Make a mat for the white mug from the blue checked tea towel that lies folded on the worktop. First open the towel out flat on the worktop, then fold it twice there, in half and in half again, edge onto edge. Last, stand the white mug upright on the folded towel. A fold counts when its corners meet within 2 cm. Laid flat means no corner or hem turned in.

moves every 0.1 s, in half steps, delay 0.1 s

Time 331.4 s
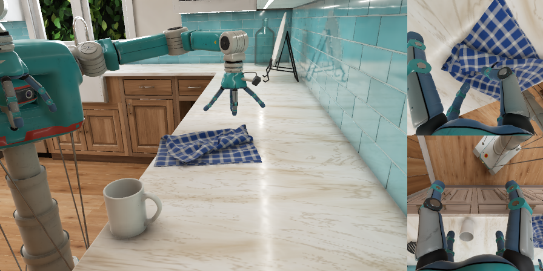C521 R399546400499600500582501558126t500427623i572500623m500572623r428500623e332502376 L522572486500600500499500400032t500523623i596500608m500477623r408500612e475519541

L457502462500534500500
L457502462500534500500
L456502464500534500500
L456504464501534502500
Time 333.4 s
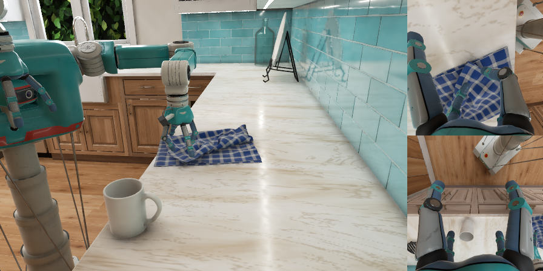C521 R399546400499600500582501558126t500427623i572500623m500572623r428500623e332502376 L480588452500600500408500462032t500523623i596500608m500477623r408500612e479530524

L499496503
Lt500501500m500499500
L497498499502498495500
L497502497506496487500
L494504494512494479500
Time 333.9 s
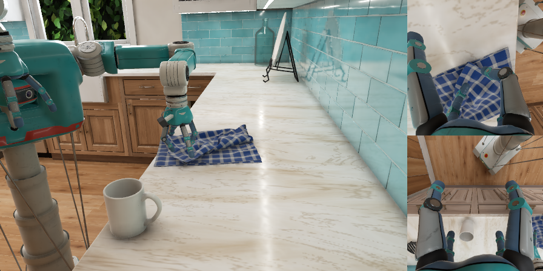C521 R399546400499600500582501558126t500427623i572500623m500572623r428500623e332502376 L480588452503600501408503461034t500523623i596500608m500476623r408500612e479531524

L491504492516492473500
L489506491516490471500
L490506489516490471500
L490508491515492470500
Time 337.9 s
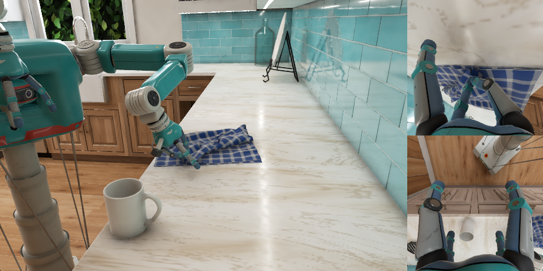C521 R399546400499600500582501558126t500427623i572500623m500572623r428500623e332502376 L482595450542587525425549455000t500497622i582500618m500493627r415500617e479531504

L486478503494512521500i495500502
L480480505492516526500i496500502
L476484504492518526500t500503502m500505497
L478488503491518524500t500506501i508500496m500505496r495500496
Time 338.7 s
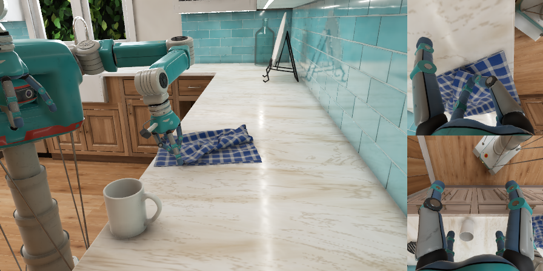C521 R399546400499600500582501558126t500427623i572500623m500572623r428500623e332502376 L475590451519598511407521469000t500502622i588500615m500492626r412500616e480526515

Lt500499500i499500501r497500498
Li501500499m500507496r498500498
Lt500500499i502500498r498500498
Lt500500499i503500498r497500498
L499498503i503500498
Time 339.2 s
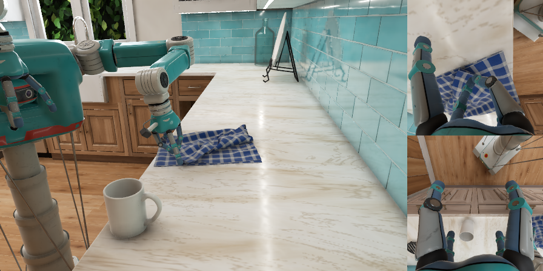C521 R399546400499600500582501558126t500427623i572500623m500572623r428500623e332502376 L475590451517598511407520469000t500502622i590500614m500493625r410500614e480526515

Lt500499499i501500500m500509495
L499498503i499500500r500500499
Lr502500501
Li499500501r504500503
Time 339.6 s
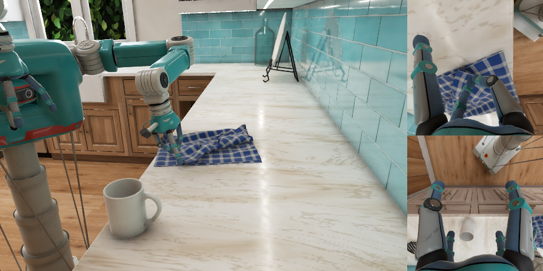C521 R399546400499600500582501558126t500427623i572500623m500572623r428500623e332502376 L475590451518598511407520469000t500502622i591500613m500493625r408500612e480526515

Li496500503m500508496r504500503
Lt500501499i497500502m500505496r502500502
Lt500509501i501500499m500496498r498500498
Lt500518501i507500495m500486499r494500495
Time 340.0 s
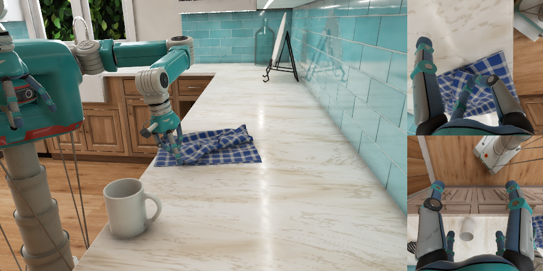C521 R399546400499600500582501558126t500427623i572500623m500572623r428500623e332502376 L475590451518598511407520469000t500503621i588500615m500493624r411500614e480526515

Lt500516501i508500494m500483500r493500494
Lt500513501r495500496
Lm500493500
Lt500503500
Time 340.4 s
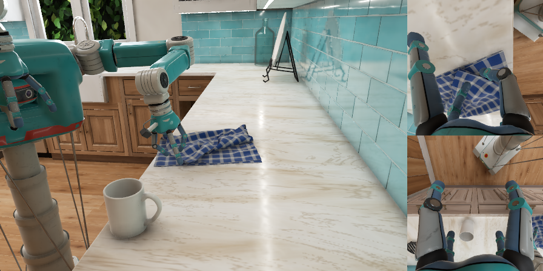C521 R399546400499600500582501558126t500427623i572500623m500572623r428500623e332502376 L475590451518598511407520469030t500521623i596500609m500478624r404500609e480526515

hold
L501498502498498501500t500499500
L504498501495492504500
L511500501494486506500m500501500
L515500501491480510500
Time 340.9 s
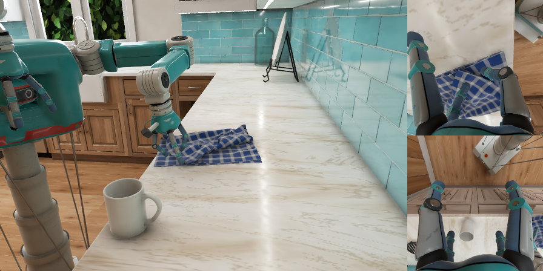C521 R399546400499600500582501558126t500427623i572500623m500572623r428500623e332502376 L475591451516598510408518466032t500522623i596500609m500477623r404500608e480526516

L517502501489476512500
L519502500489474512500
L517504501489476512500
L513506502491480511500
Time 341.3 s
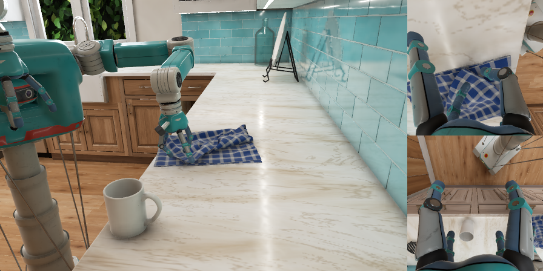C521 R399546400499600500582501558126t500427623i572500623m500572623r428500623e332502376 L479592450506600504414508450031t500522623i596500609m500478623r404500608e480527520

L509512501494486508500
L504516501
L501520502
L501520502
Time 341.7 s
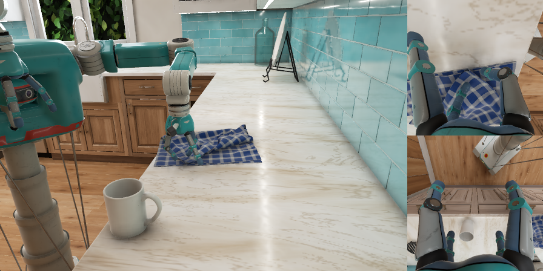C521 R399546400499600500582501558126t500427623i572500623m500572623r428500623e332502376 L481595450500600500419500441030t500522623i596500609m500478623r404500608e480529521

L501514502
hold
hold
Lt500496500m500504500
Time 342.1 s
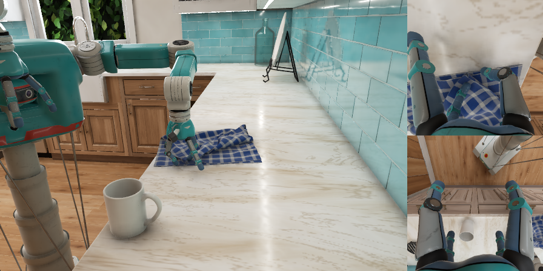C521 R399546400499600500582501558126t500427623i572500623m500572623r428500623e332502376 L482598450500600500419500441030t500522623i596500609m500478623r404500608e480530521

L498498501t500495500m500505500
Lt500495500m500505500
Lt500495500m500505500
Lt500495500m500505500
Lt500495500m500506500
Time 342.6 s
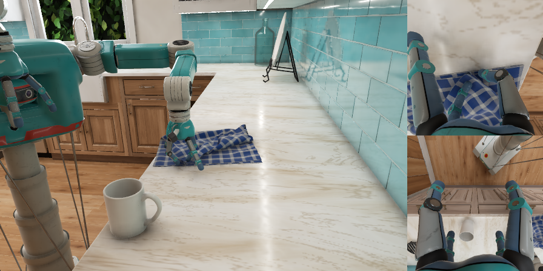C521 R399546400499600500582501558126t500427623i572500623m500572623r428500623e332502376 L481598450500600500419500441020t500516623i596500609m500483623r404500608e480530521

Lt500495500m500506500
Lt500495500m500506499
Lt500495500m500506499
Lt500495500m500506500
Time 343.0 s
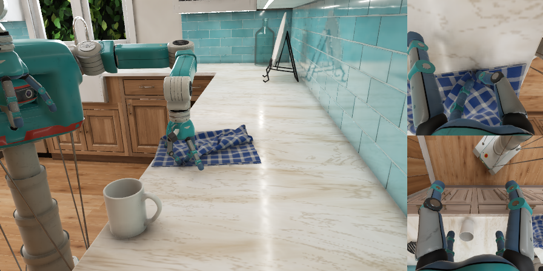C521 R399546400499600500582501558126t500427623i572500623m500572623r428500623e332502376 L481598450500600500419500441008t500510623i596500609m500489624r404500608e480530521

Lt500495500m500505500
Lt500494500m500506500
Lt500493499m500509501
Lt500494498m500505498
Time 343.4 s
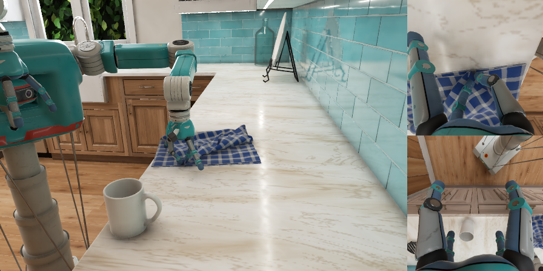C521 R399546400499600500582501558126t500427623i572500623m500572623r428500623e332502376 L481598450500600500419500441002t500507625i596500609m500491625r404500608e480530521

Lt500486492i499500501m500519488r502500502
Lt500477485i497500503m500533477r505500504
Lt500472479i494500505m500541467r505500504
Li494500505r505500504
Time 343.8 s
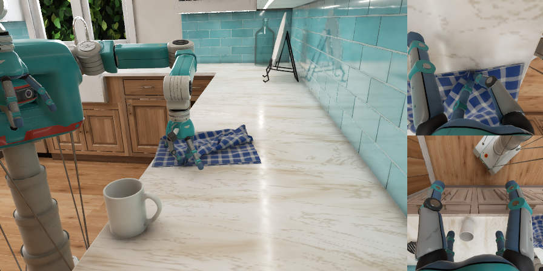C521 R399546400499600500582501558126t500427623i572500623m500572623r428500623e332502376 L481598450500600500419500441000t500505625i595500609m500492626r405500610e480530521

Li494500504r505500504
Li495500504r505500504
Li494500504r506500504
Li494500504r506500504
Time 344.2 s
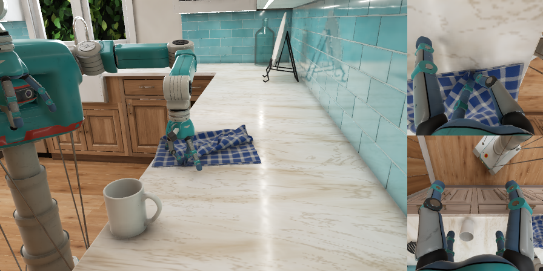C521 R399546400499600500582501558126t500427623i572500623m500572623r428500623e332502376 L481597450500600500419500441000t500505625i588500615m500492627r411500615e480530521

Li496500502r506500504
L497494503500502500500i497500502r506500503
L495480504500506500500i497500502
L490472501500512500500i496500502r503500502
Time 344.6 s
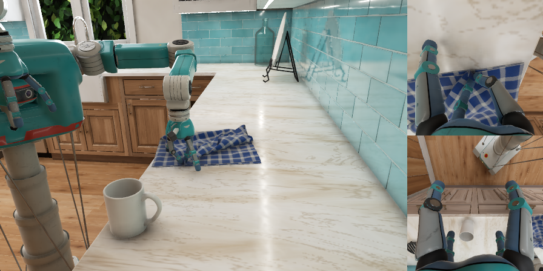C521 R399546400499600500582501558126t500427623i572500623m500572623r428500623e332502376 L481597450500600500419500441000t500505625i583500618m500492627r417500619e480530521

L484474501500520500500i498500501r504500502
L480482503500524500500
L478488503500526500500i499500500r501500500
L480490503500522500500r501500500
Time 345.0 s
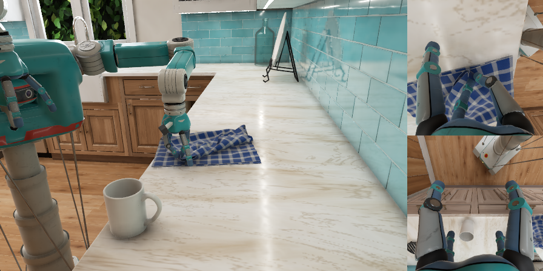C521 R399546400499600500582501558126t500427623i572500623m500572623r428500623e332502376 L478593451500600500412500453000t500505625i580500620m500492627r423500621e480528522

L485492501500516500500i498500501r501500500
L492494501498510501500i497500501
hold
hold
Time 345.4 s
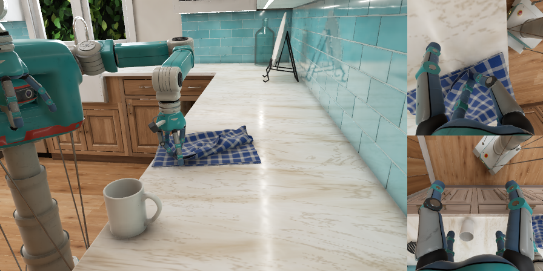C521 R399546400499600500582501558126t500427623i572500623m500572623r428500623e332502376 L475591451500600500406500465000t500505625i578500621m500492627r425500622e480527522

L498498501
hold
hold
L488486502500508500500
L475476502500516500500
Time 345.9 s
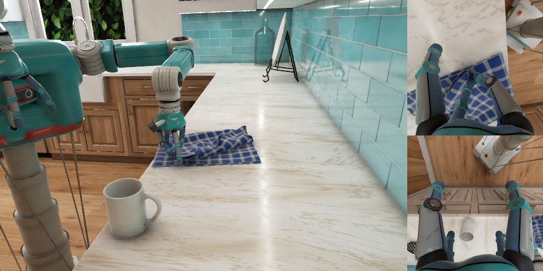C521 R399546400499600500582501558126t500427623i572500623m500572623r428500623e332502376 L475592451500600500406500465000t500505625i576500622m500492627r425500622e480527522

L466466501500522500500
L460464501501524502500
L456472502500524506500
L456486502498524513500
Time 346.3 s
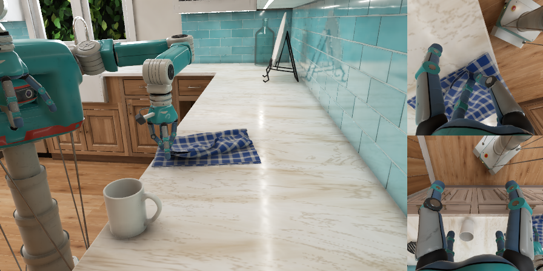C521 R399546400499600500582501558126t500427623i572500623m500572623r428500623e332502376 L469586451500600500402500478000t500505625i576500622m500492627r425500622e479525522

L461502503498520518500
L465512503498516520500
L480520503499510517500
L492528503498504513500
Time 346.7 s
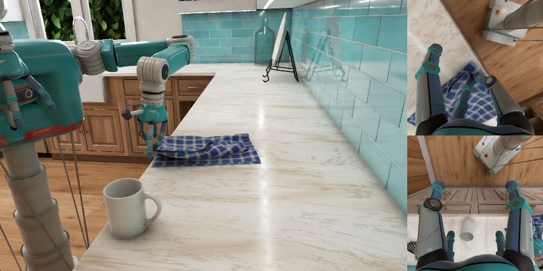C521 R399546400499600500582501558126t500427623i572500623m500572623r428500623e332502376 L460585451490599500401490494000t500505625i576500622m500493627r425500622e480526522

L499530504498502513500
L504528505499500511500
L505528502499500509500
L505526502501500508500e501506502
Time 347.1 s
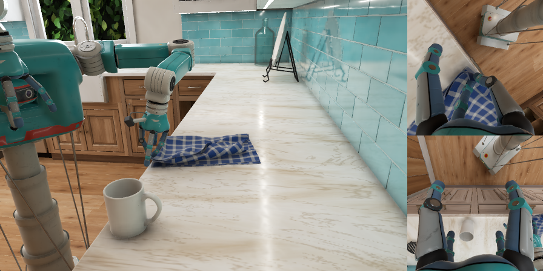C521 R399546400499600500582501558126t500427623i572500623m500572623r428500623e332502376 L458592451479598499402479498000t500505625i576500622m500493627r425500622e479530523

L501514504500500506500e500502500
L499502503
hold
hold
